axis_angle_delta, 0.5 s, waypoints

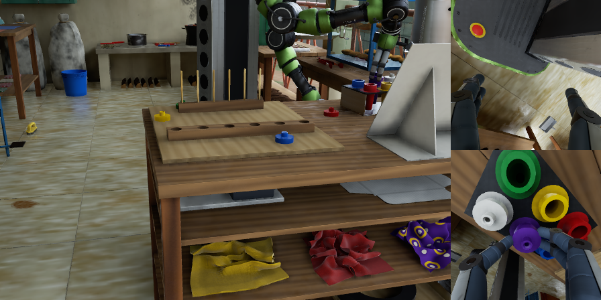R 543 136 910, -14 -10 -99, 47 -88 2, 38, tips 0 -28 145, 12 26 146, -12 28 147. L 37 207 525, -38 -14 -91, -86 -31 41, 126, tips 0 75 145, 12 -74 147, -12 -74 146. Base. Camera 1486 -1169 1179, -76 55 -33, 58 81 1

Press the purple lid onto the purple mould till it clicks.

right position: -0.4 -0.2 -0.8; rotation: 0.44 -0.90 0.00 7.9; gripper: 2.3; thumb: 0.0 1.1 -0.3; index: 0.0 -0.9 -0.2; middle: 0.0 -1.2 -0.3
left position: 0.0 0.0 0.0; thumb: 0.0 0.0 0.0; index: 0.0 0.0 0.0; middle: 0.0 0.0 0.0
base: 0.0 0.0 0.0
